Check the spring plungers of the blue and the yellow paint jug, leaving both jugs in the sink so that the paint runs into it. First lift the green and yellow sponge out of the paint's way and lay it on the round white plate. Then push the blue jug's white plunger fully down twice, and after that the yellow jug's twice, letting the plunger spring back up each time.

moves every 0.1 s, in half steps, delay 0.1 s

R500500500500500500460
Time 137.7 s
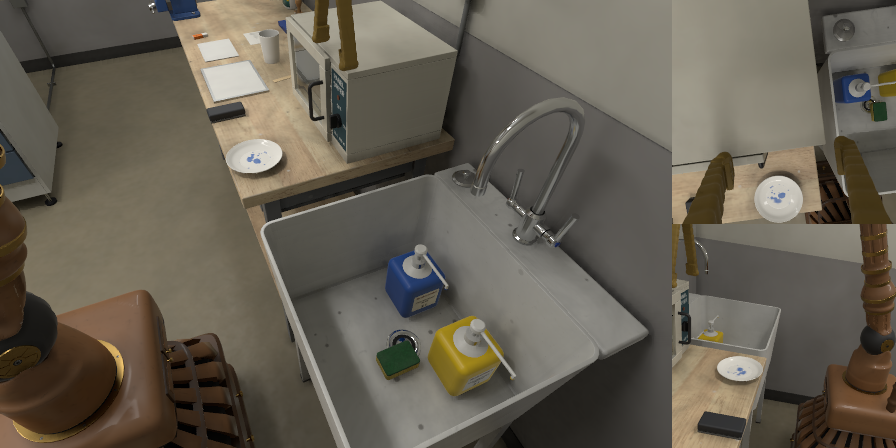C546 R502593473500600500539500408140

R491502487500500500460
R477508465500500500460
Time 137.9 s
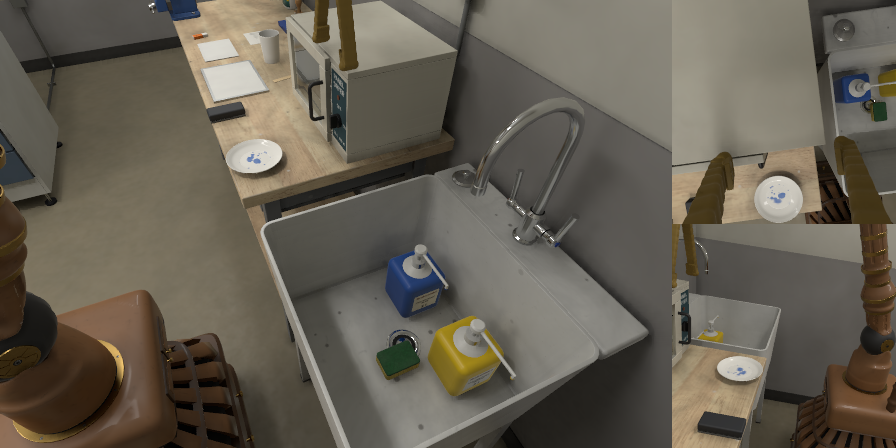C546 R501593472500600500539500408140

R464516440
R456528421500500500460
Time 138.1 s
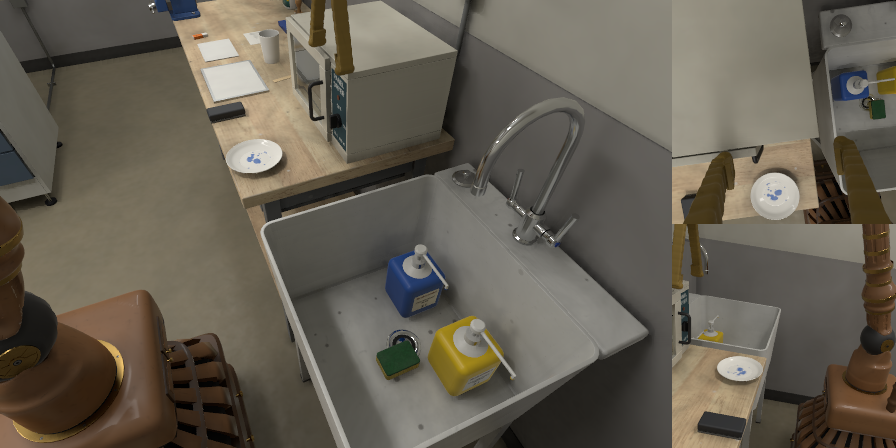C546 R497595466500600500539500408132

R455534411500500500463
R460542406
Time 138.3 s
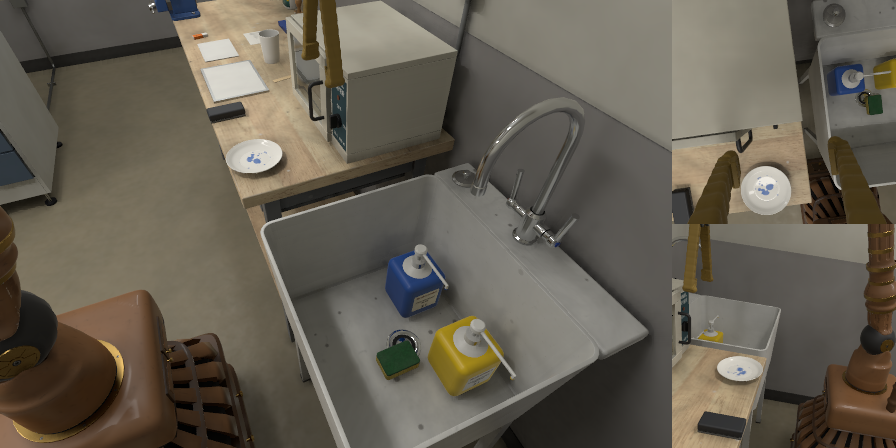C546 R493599456501600501539500408115

R469550406
R476556407
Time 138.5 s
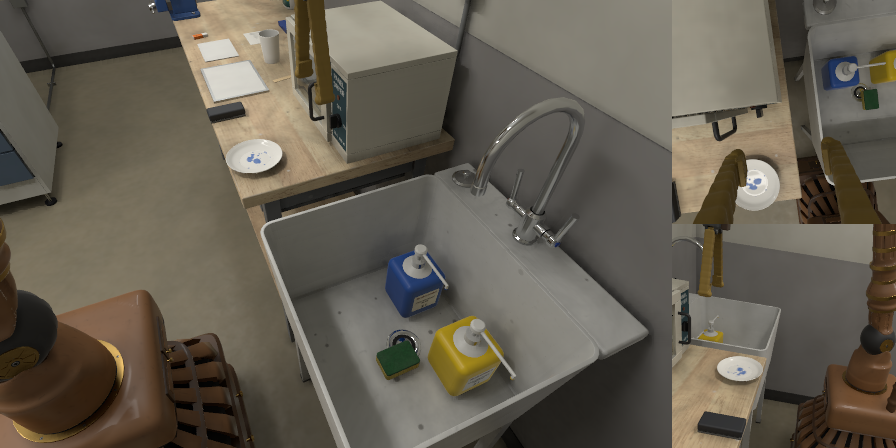C546 R489604446501600501539501408097

R485558406
R493562409
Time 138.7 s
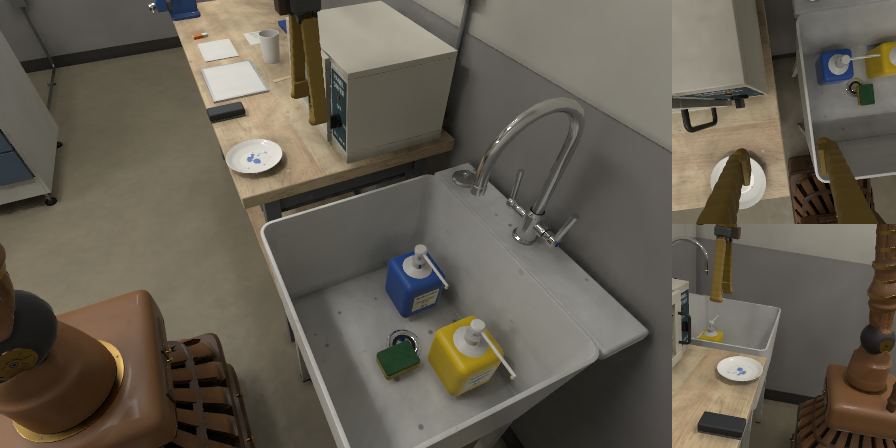C546 R487612434500600501539501408095

R500568410
R504572410497498499500
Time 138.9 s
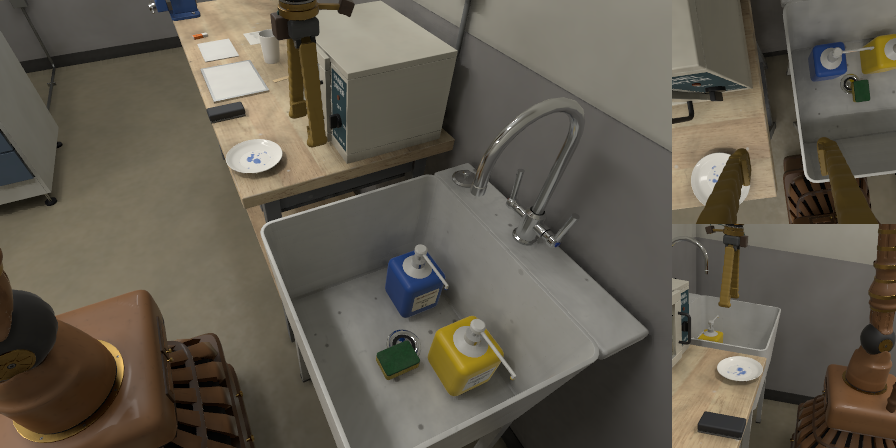C546 R487618427500600501539501408095

R511574413
R520576417
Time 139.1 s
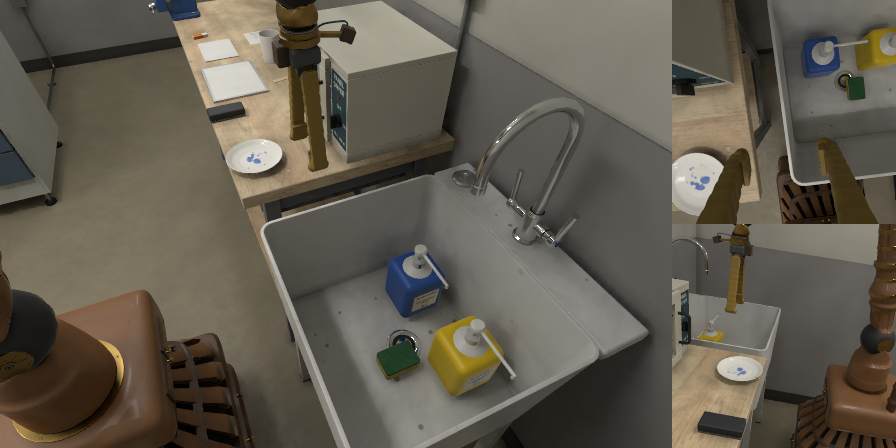C546 R488626417500600501540501408095

R528578420
R533578421
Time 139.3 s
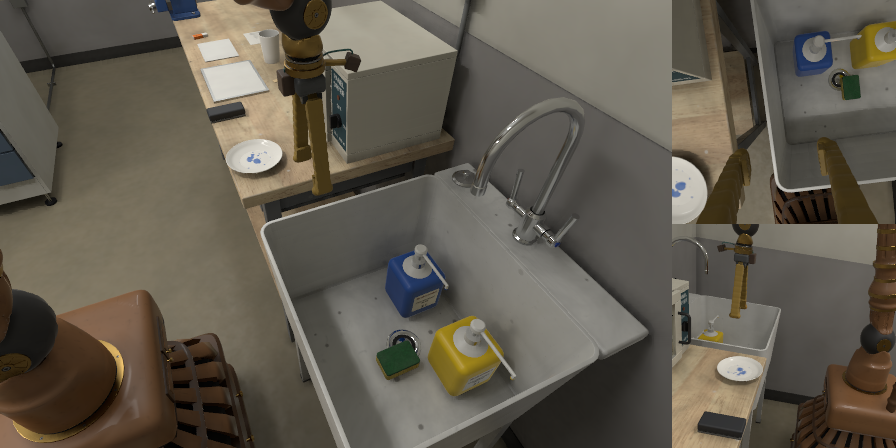C546 R491635409500600501540501408095

R538580426
R543580428
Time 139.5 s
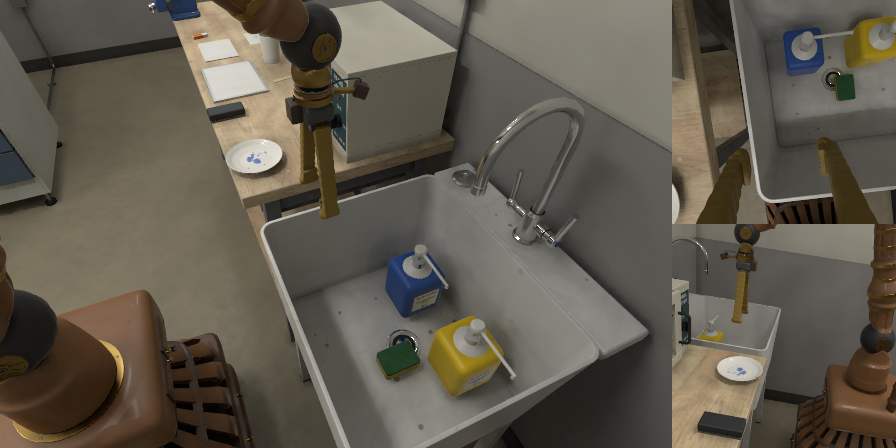C546 R495643400500600501540502408095

R550580431497498499500
R556578434
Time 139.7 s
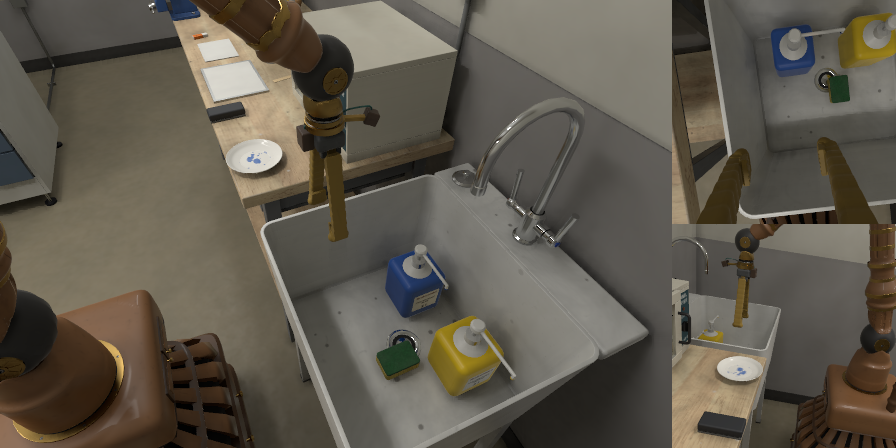C546 R500652393499600502540502408095

R560574437
R560568442
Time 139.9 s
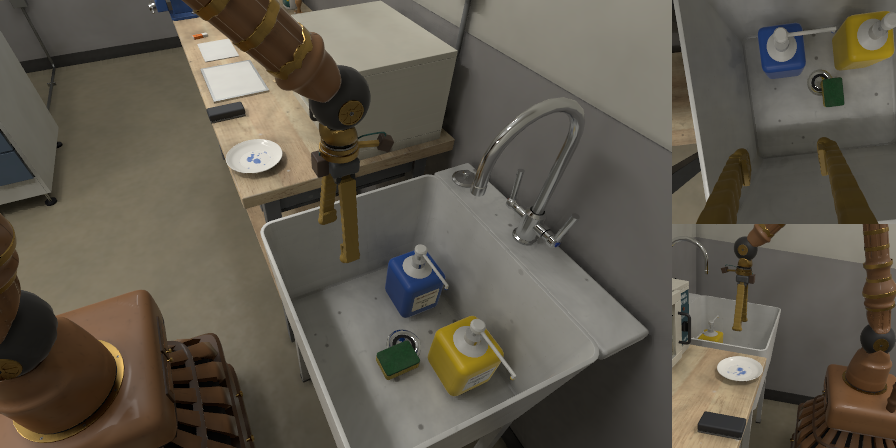C546 R506660386499600501541502409095

R561570443
R561578445
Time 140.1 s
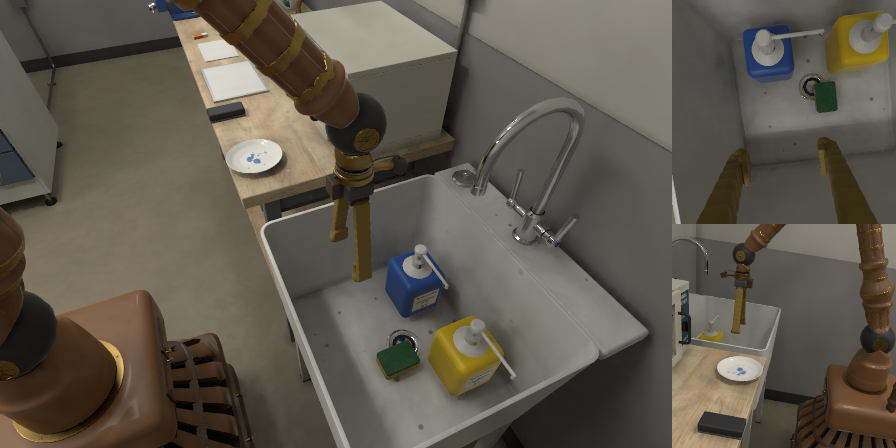C546 R512667380499600501541502409095

R562582447
R563580449
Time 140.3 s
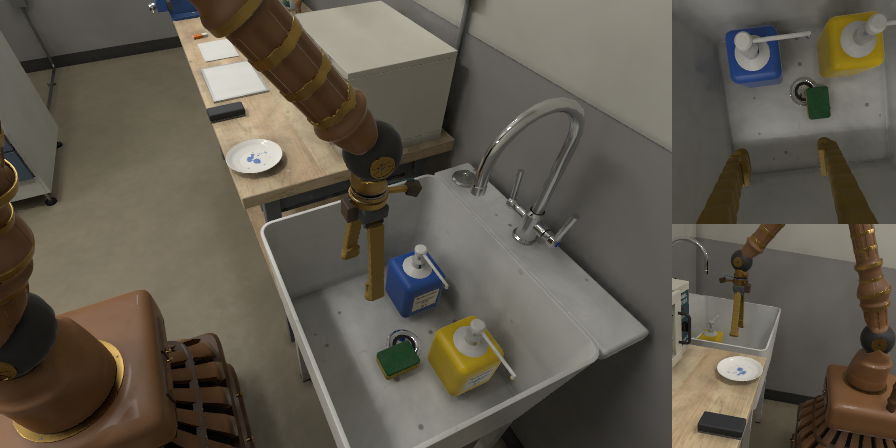C546 R519676374499600501541502409095

R563580451
R563584456
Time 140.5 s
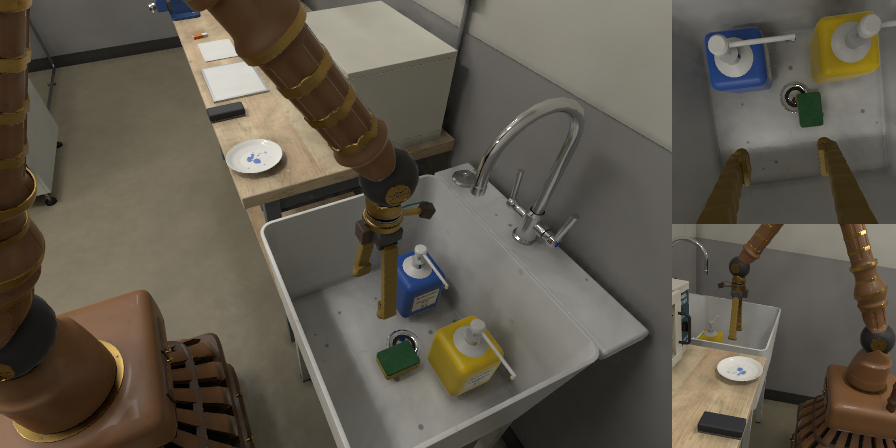C546 R525685369499600501541502409095

R559588458
R553592459
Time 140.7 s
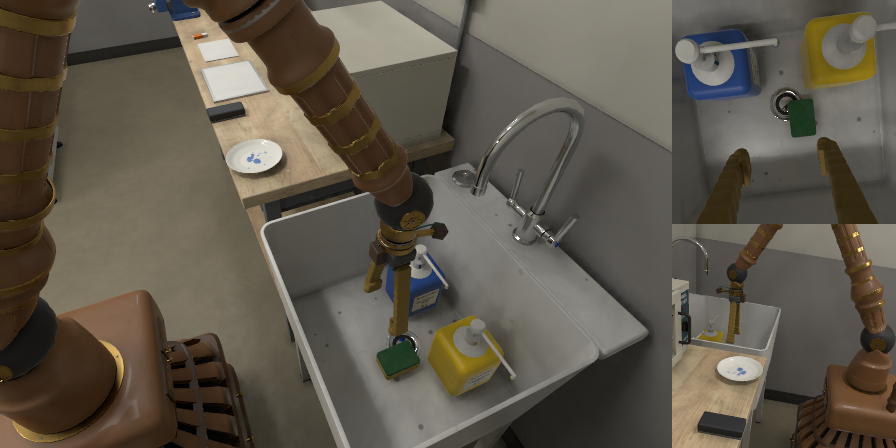C546 R531694364499600501541501409095

R543590466
R533588476
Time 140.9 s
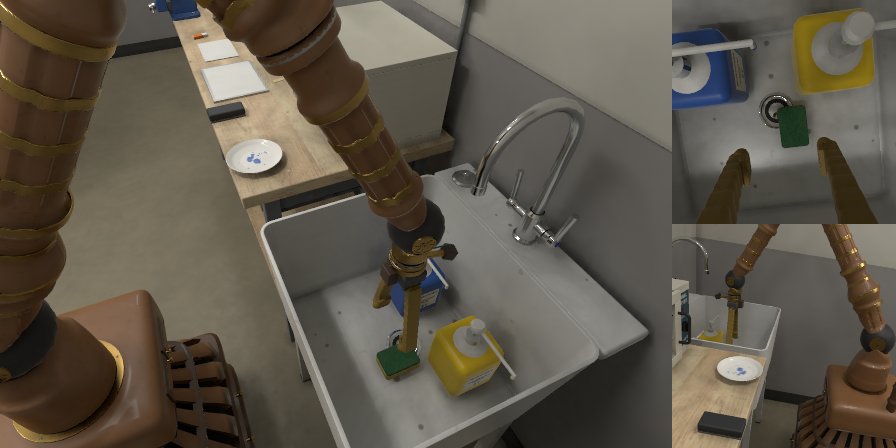C546 R536704360499600501541501409095

R520576487498498496500
R511562494
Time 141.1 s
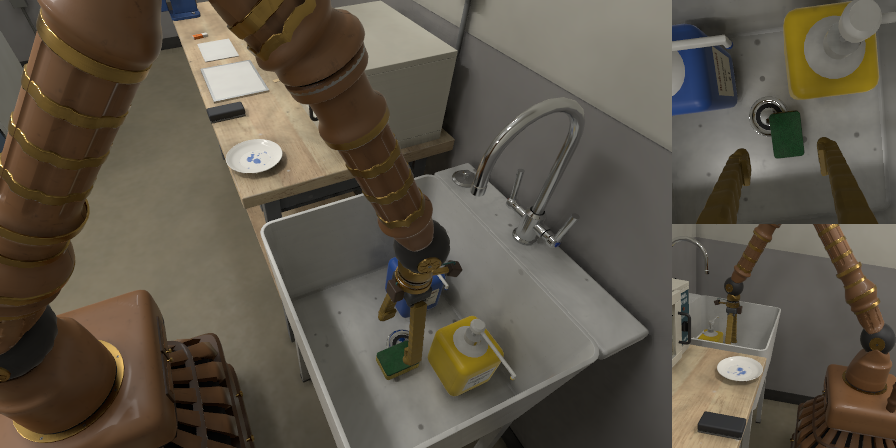C546 R538712358499600501541501409095

R505540497
hold
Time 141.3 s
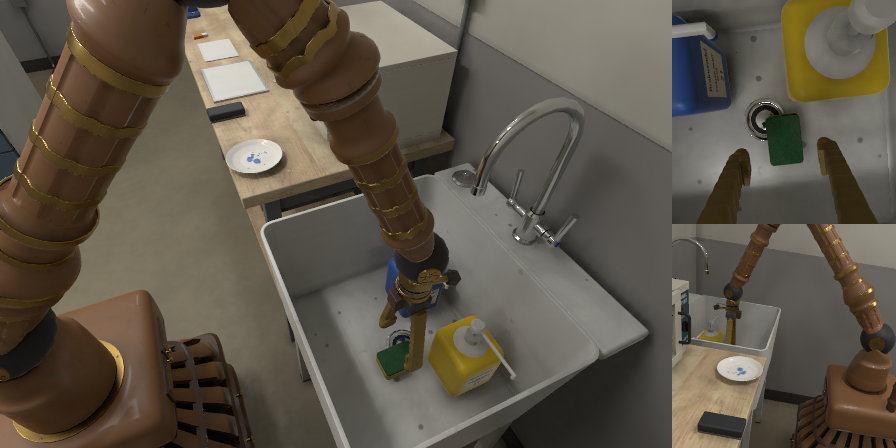C546 R539717358499600500541500409095

hold
hold
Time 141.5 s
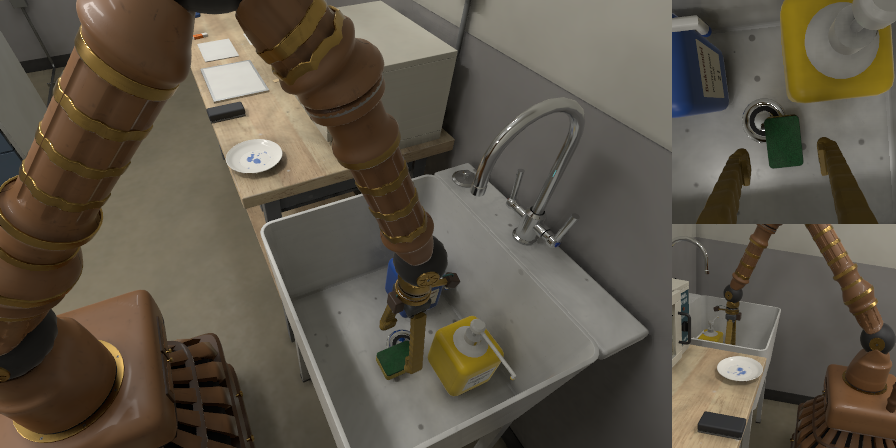C546 R539718358500600500541500409095

hold
R501522502500502500500
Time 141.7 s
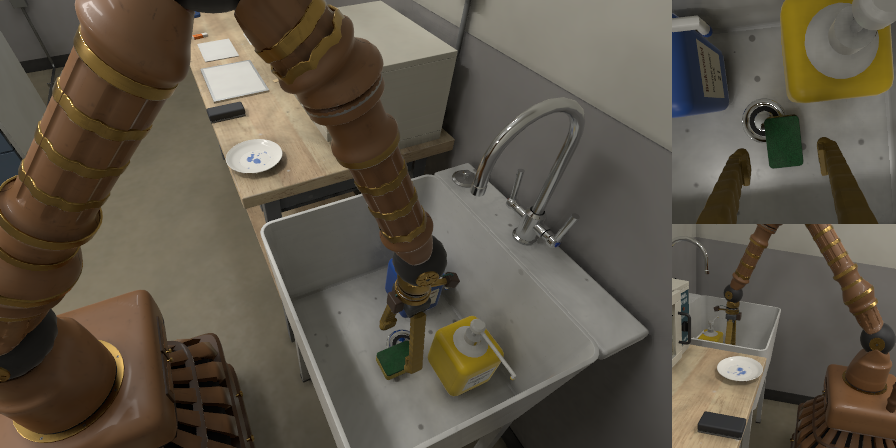C546 R539718358500600500541500409095

R499544503500504500500
R500558504500504500500
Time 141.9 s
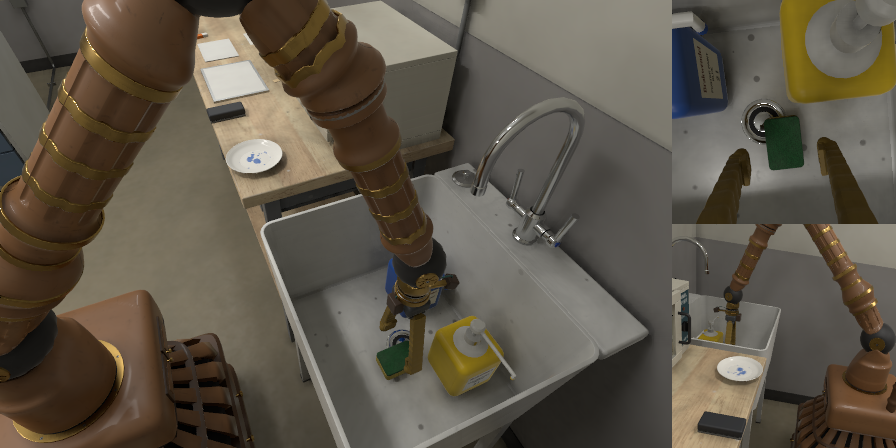C546 R539722358500600500540500408095

R502558504
R503558501500502500500
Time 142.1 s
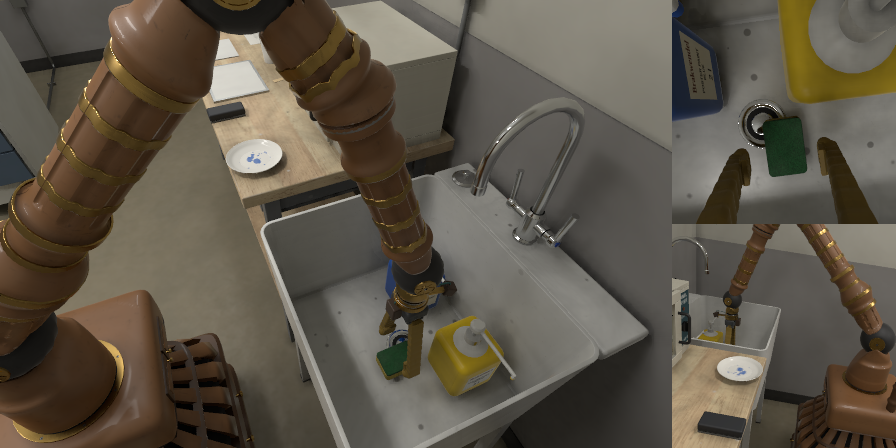C546 R539730359500600500539500408095

R501548497
R501540497
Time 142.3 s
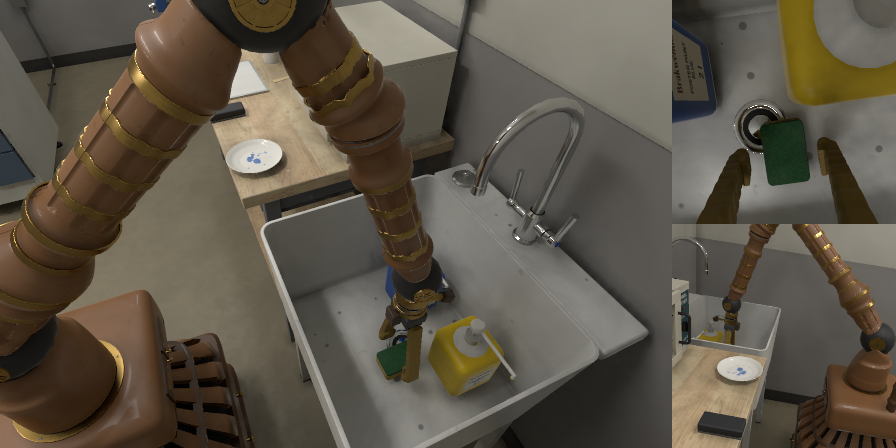C546 R539734359499600500539500408095

R499532498
R499518498
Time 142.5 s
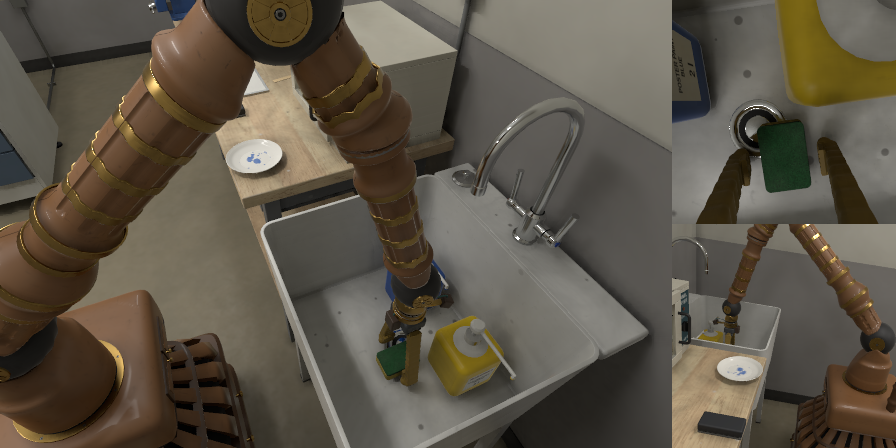C546 R539738358499600500539500408095

R500504500
hold
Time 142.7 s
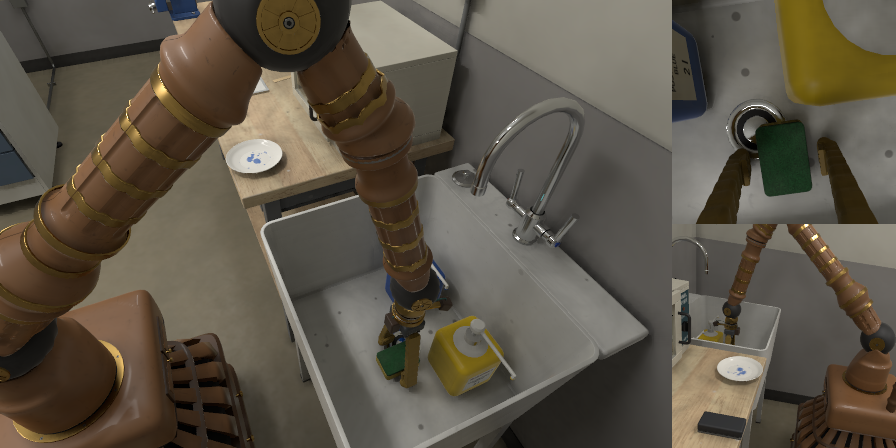C546 R539739358500600500539500408095

hold
R500498500500500500460
R500500500500500500460
R500500500500500500460
hold
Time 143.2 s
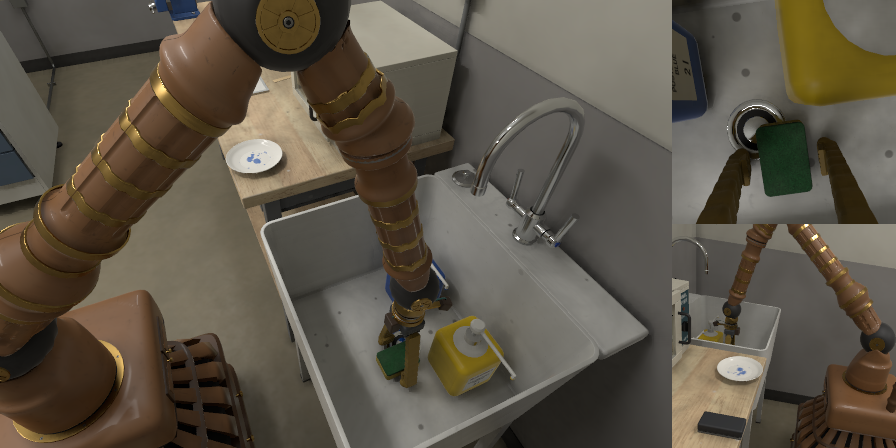C546 R539739358500600500539500408095

hold
R500498500500500500460
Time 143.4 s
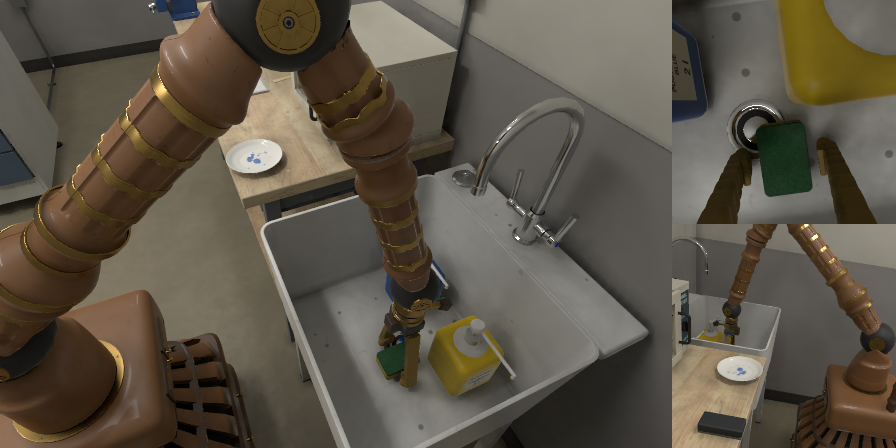C546 R539739358500600500539500408086

R500498500500500500460
hold
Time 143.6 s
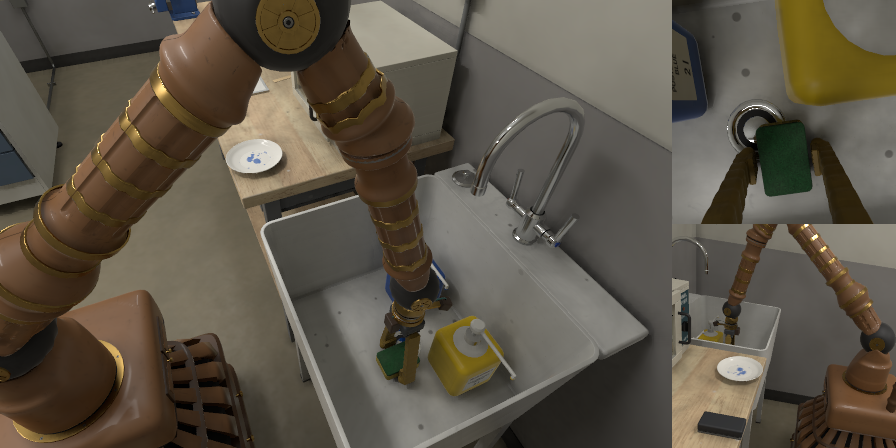C546 R539738358500600500539500408068

hold
hold
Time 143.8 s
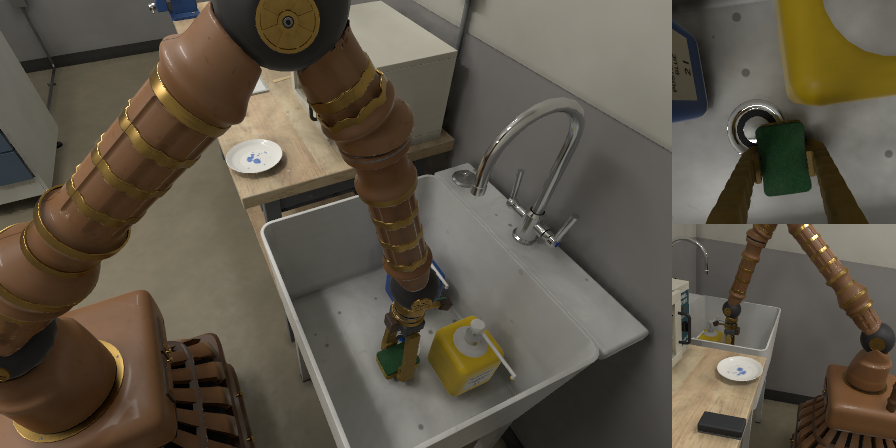C546 R539738358500600500539500408055

hold
hold
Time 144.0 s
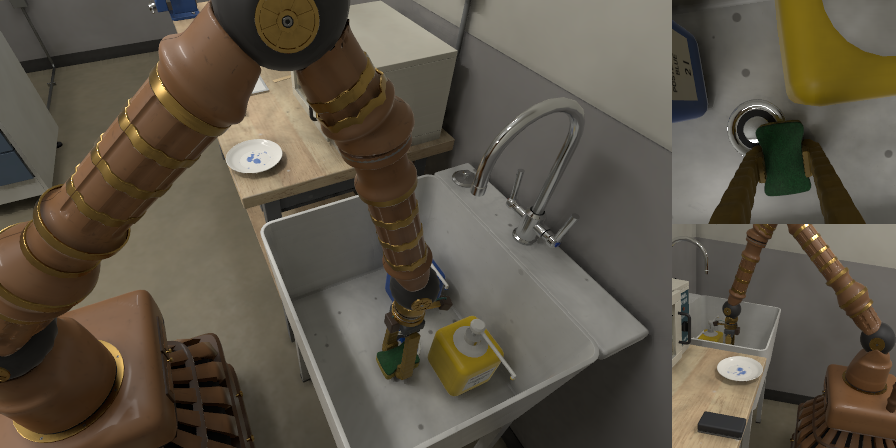C546 R539738358500600500539500408049

R498498501
R496474502500500500495
R493446504
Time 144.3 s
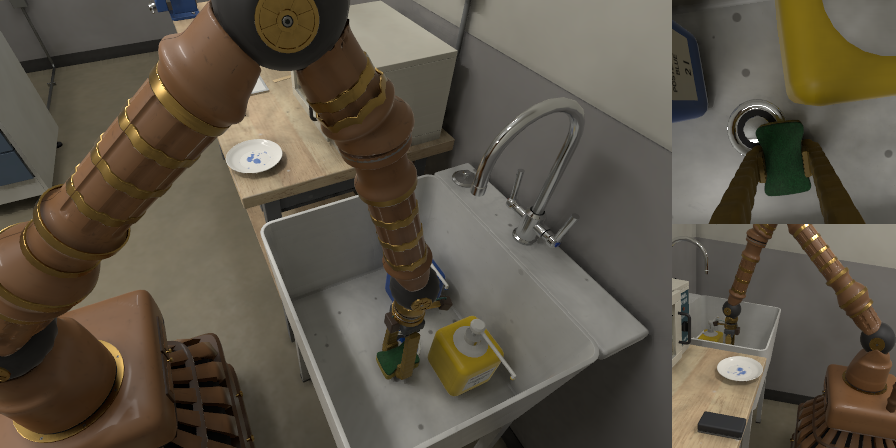C546 R539738359500600500539500408048

R485418510
R474406516
